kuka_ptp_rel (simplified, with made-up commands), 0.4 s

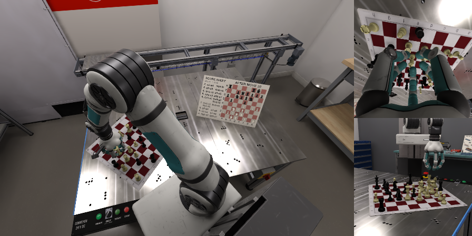R joints -23 32 114 -1 34 47, 502 185 141, 0 -1 -100, 92 -39 0, 31, tips 0 -24 146, 22 -7 146, 14 19 146, -14 19 146, -22 -7 147. Torso joints 762. Base. Camera 3 144 902, 50 -36 -78, -58 -81 0

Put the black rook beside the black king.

PTP_REL {A1 -4.82, A2 4.97, A3 -3.43, A4 0.05, A5 -1.55, A6 4.78}
GRIP(30.8)
